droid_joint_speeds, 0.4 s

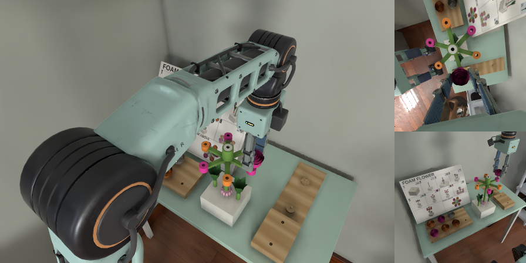R joints -5 10 -7 92 1 78 88, 477 -8 314, 0 0 -100, 100 0 0, 47. Torso joints 230. Base. Camera 84 -157 842, 53 43 -73, 58 -81 -6

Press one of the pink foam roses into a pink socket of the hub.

[0.00, 0.01, 0.00, 0.04, 0.00, -0.05, 0.00, 0.73, 0.000, 0.000, 0.000, 0.000]
